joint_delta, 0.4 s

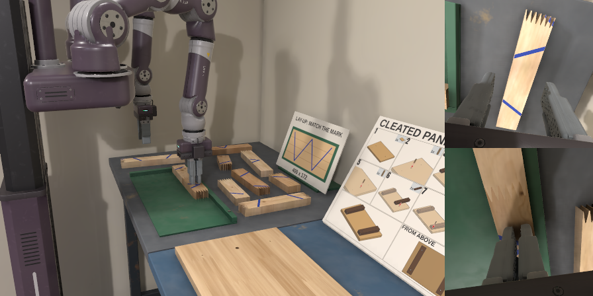R joints -24 60 27 105 0 -12 114, 313 -76 40, 0 0 -100, 100 -1 0, 8. L joints 13 3 90 93 -2 -6 -12, 226 227 102, 0 0 -100, 0 100 0, 58. Torso joints 881. Base. Camera -40 -1182 477, 36 89 -28, 93 -37 0

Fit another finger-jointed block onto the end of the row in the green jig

R565434477530486561447527 L499500500500501500500500 B500500500
